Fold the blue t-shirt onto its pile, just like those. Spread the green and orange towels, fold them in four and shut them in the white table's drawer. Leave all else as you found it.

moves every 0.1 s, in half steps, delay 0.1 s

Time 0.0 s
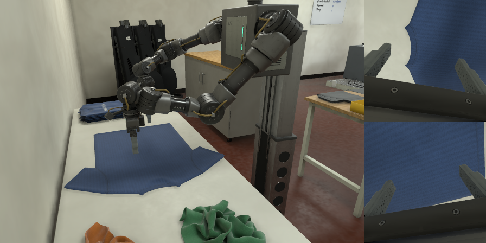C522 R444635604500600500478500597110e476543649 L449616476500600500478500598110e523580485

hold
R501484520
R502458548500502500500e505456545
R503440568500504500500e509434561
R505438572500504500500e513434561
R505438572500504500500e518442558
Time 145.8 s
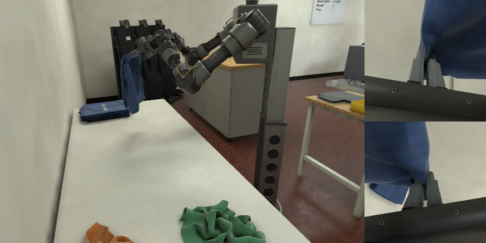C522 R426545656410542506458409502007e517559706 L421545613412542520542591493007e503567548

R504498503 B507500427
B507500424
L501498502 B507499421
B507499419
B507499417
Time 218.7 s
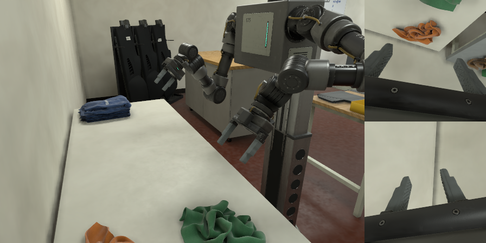C522 R469573549436569466446428456050e541596598 L534592415440576475542504409105e627534397

L548518484
L517506494
hold
hold
L500500500
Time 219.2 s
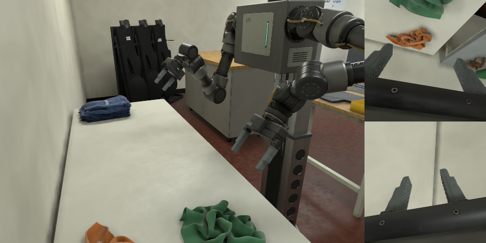C522 R469573549436569466446428456050e541596598 L542596412443578474542500409105e636525396

hold
B501500503
B505500512
B510500526
B514501539
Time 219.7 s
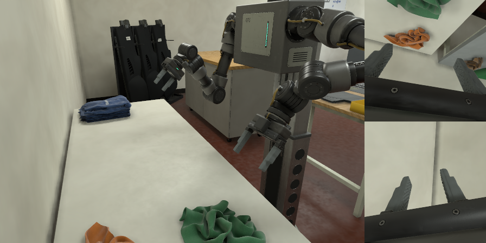C522 R469573545437569465447428454050e540596597 L545595410443577472544500410105e638525397

R497502495 L500502496 B518501550
B522501558
B526501566
R501500497 B527502572
L500500500 B528502575
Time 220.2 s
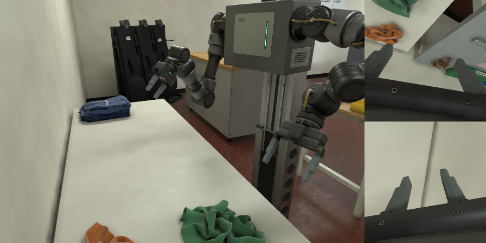C522 R463573510446569452458428444050e523596578 L567596394450578461562500422105e659524401

B528502574
B527502570
B525502567
B522501559
B519501549
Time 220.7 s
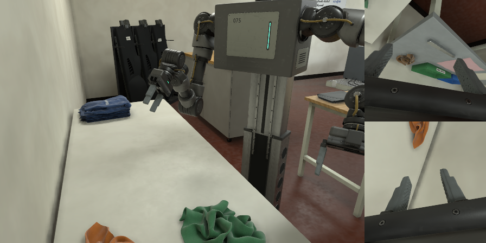C522 R468573465460569440474429435050e507596547 L599596382463578449581500441105e686524413

B515501539
R497498504 L498498501 B510501527
R498498505 L496498502 B505500513
hold
R498500505 L497498504
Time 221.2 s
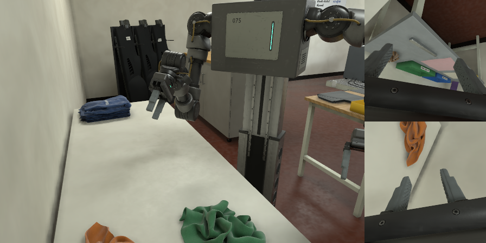C522 R472573449467569436481429432050e502596531 L611596379468578446586501450105e696525421

hold
hold
hold
hold
L494500501499498503500
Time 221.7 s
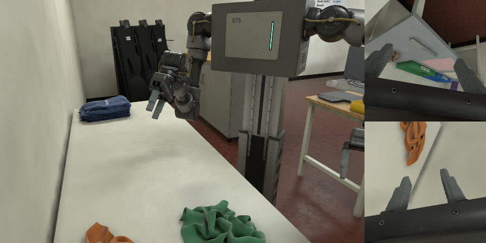C522 R472573449467569436481428433050e502596531 L611596379468578446587500450105e696525421

L482500500499496507500
L469502500500494513500
L453504497501490520500
L442504496502484526500
L431502497505480531500
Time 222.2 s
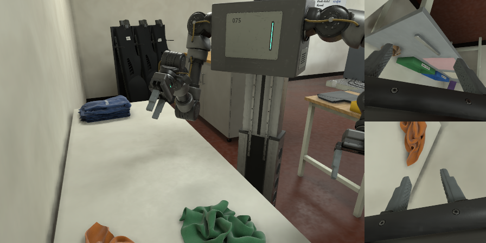C522 R472573449467569436481428433050e502596531 L603596379463574444589511456105e694530421

L427502497505476536500e469580509
L422502497507470539500e466594517
L425502498510464542500e461600524
L430502500515460546500e452600533
L437508500519454546500e446606543
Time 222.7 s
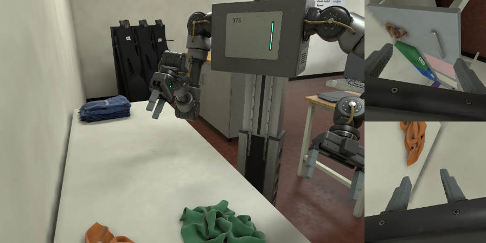C522 R472573449467569436481428433050e502596531 L586597378455565438589540478105e685552423

L447514502524450546500
L454522508528444546500e433604561
L464532514534442545500e427602573
L476542523540440543500e423596582
L483552533542440539500e421584587
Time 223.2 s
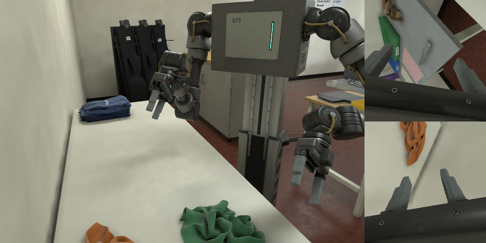C522 R472573449467569436481429433050e502596531 L572603380461563433558574535105e669578437

L487560545547440535500e419570588
L488566556550440533500e419558588
L488568564551444530500e422546585
L488568573551448526500e429534581
L485562582550450524500e433524575
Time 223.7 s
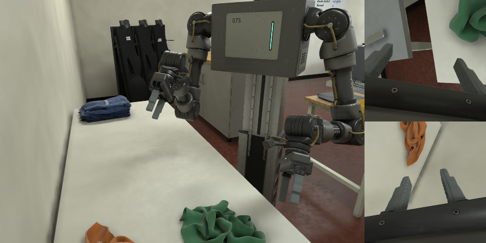C522 R472573449467569436481428433050e502596531 L568620394472580447504556583105e647597462

L483556585548456520500e439516569
L482550583547462517500e444512562
L481542577541466515500e451506554
L482532570535472511500e459502548
L483524558530478510500e468498539
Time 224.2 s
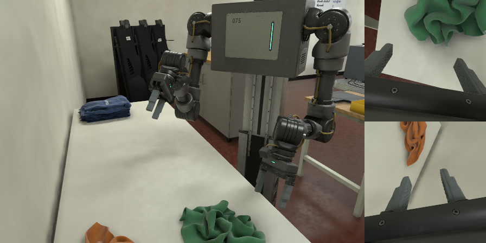C522 R472573449467569436481428433050e502596531 L563633415471592473464516592105e630602482

L488516547523482506500e474498529
L490508530515488503500e484498517
L497504515e491500509
L498502505503500501500e496502502
hold
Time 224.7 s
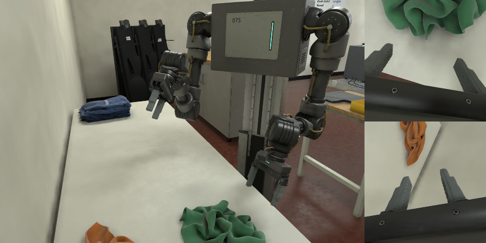C522 R472573449467569436481428433050e502596531 L561636424470594484454500589105e624601489

hold
hold
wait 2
L501500497
hold
hold
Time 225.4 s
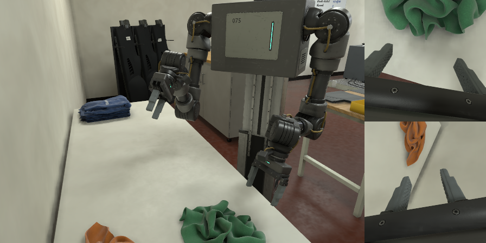C522 R472573449467569436481428433050e502596531 L561636424470594484454500589105e623601489

hold
R509530487513500503500 L498506501500496500491
R519560470522500504496 L494512501498494501482
R522576464528500506500 L490514498499492503500
R522576464528498506500 L490514498499492503490
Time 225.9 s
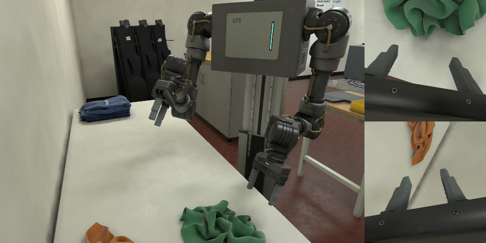C522 R475581445465575443483435426050e498595531 L560638424470594483451500587087e623601490

R523576466530498505507 L493512499498492501500
R526576467529498503496 L494512501498492501491
R526576467527500504500 L495512498499492503500
R524574468528498506500 L493514499499492503491
R521574467528498506500 L491514500498494501500
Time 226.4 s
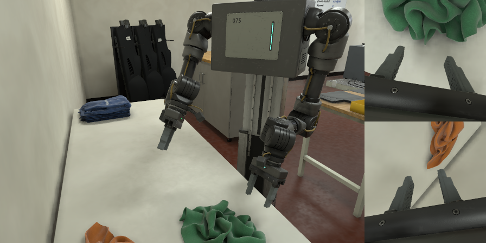C522 R481601436461585464486456411042e490591525 L558641424469593480445500583062e618601494

R519568468527498504500 L491512500498494501500
R513544478 L495506498e504500503
R507514492504500500500 Le518502495
R503500501 Le523502493
R501500502 L501498502500500500493e517500498
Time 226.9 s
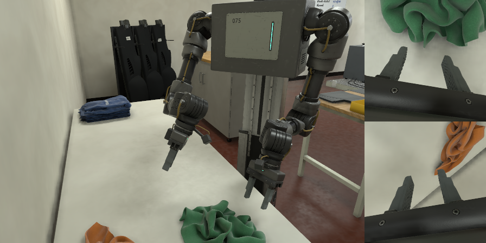C522 R484613431458588477488469406042e490587516 L556643423470593478442500582060e618600495

R504524495507494492500 L497504499501498502500e506500504
R512548487513486486494 L495510498499496503492e497498511
R516562483516482483500 L492514497499496503500e489498514
R516562483516480483500 L492514497497496504493e487496514
R517564485518482482500 L493514499
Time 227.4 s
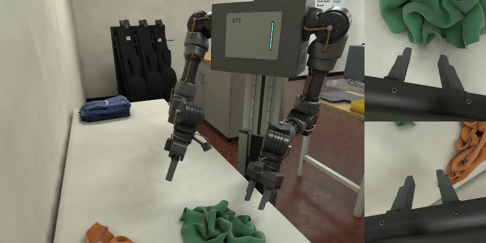C522 R486623428469593482495479402036e495588514 L555645423469592477440500580040e619600496

R518564486518482482500 L496514500498496501493
R517562485515482481500 L495514498498496501500e500500504
R515562486515482481500 L494514496497496504494e502500504
R517562485516482483500 L494514496497496504500e504500503
R518558486516482483500 L493512499e503500501
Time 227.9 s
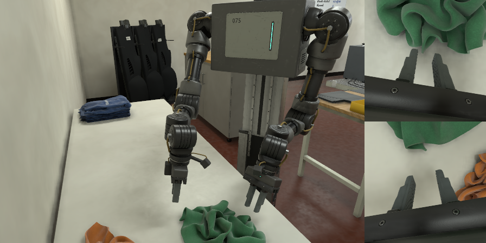C522 R490640425488599494509495401036e502585506 L554649422468591474437500578026e618600498

R513536491510488488500 L495506498498498501500e502500499
hold
hold
hold
hold
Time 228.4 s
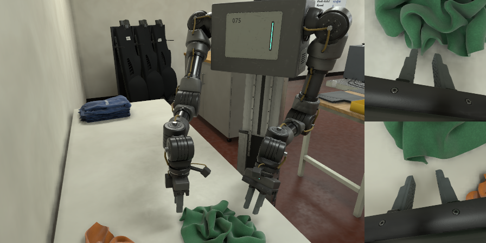C522 R493646423495600499516500401036e502579499 L553651422468591473436500577026e619600498

hold
R500510500499496498500 L501510502e504500503
R504520503501492497500 L502520504e506500504
R505522504502490495500 L505526504e508500503
R505522504502490495500 L505524504e508500503
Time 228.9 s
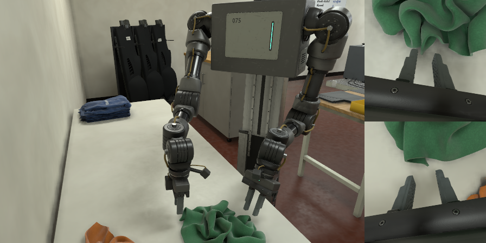C522 R493649423496600499520500402036e502579499 L553653423468591473436500577026e619600498

R505524504500490496500 L505524504e505500504
R503524505500492496500 L502522504e500500504
R501520502501494497500 L498518501e496500500
R500518500 L493510495e493500495
R502518499 L489506492e490500489
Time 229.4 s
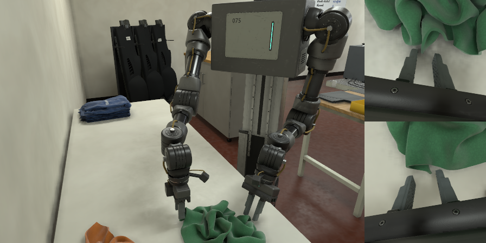C522 R494655424500600500527500404036e501578497 L553659423468591473436500577026e620600498

R503518501 L487504491e490500489
R503518501 L487504493e490500489
R501518502 L490504494e491500491
R500518500 L489504492e491502491
R499516498 L489504492e491502491
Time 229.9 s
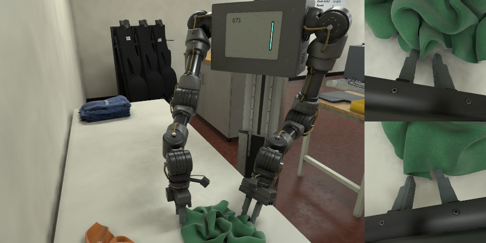C522 R494660424500600500527500404036e501576495 L550660421468591473436500577026e617600496

R501510497 L493504495e495500494
Le499498498
R501500502
hold
hold
